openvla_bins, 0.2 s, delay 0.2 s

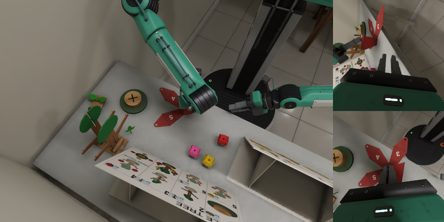R 88 -45 922, -11 -5 99, 98 -18 10, 5. L 273 -11 958, -82 20 53, 56 42 71, 15. Base. Camera 888, 1 -45 -89

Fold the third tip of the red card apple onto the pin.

128 124 121 127 151 174 0 128 128 128 128 128 128 34 128 128 128
